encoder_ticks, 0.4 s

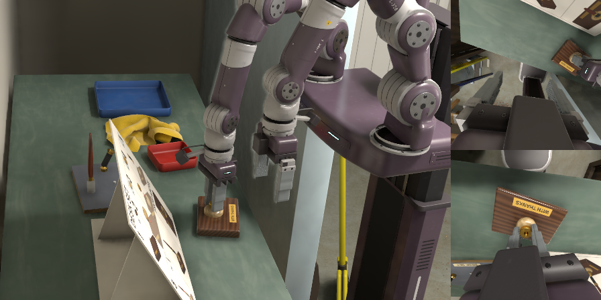R joints -26 38 39 89 0 15 -162, 389 -30 902, 0 0 -100, -13 99 0, 24. L joints -3 15 13 127 0 24 3, 352 173 1068, 0 0 -100, 0 -100 0, 94. Torso joints 825. Base. Camera 1005 1367 1847, -37 -81 -46, -92 37 8
1754,2475,2489,3056,2050,2217,207,24,2011,2221,2200,3495,2046,2324,2086,94,825,0,0,2048

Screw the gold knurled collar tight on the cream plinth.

1756,2481,2483,3052,2050,2223,807,0,2011,2222,2200,3493,2047,2325,2086,94,825,0,0,2048
